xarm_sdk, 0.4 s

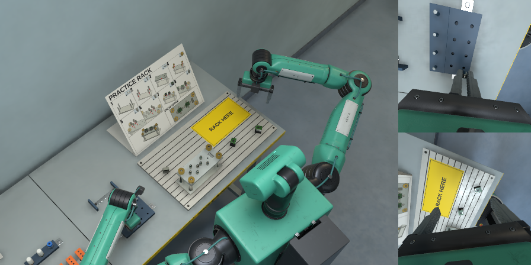R 513 -325 194, 0 0 -100, -76 -65 -1, 110. L 383 358 45, -1 -1 -100, -98 -18 1, 11. Base. Camera -269 593 1616, 44 -36 -82, -59 -81 4
right.set_servo_cartesian([512.9, -325.3, 193.8, -179.6, 0.0, -49.8])
right.set_gripper_position(850)
left.set_servo_cartesian([382.9, 357.8, 45.4, 179.6, -0.2, -79.9])
left.set_gripper_position(82)
base.move(0.0, 0.0, 0.0)

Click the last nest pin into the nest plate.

right.set_servo_cartesian([512.7, -325.4, 193.9, -179.6, 0.0, -49.8])
left.set_servo_cartesian([387.8, 329.8, 129.5, 179.6, -0.2, -79.9])
left.set_gripper_position(0)
base.move(-0.2, -0.1, 0.0)
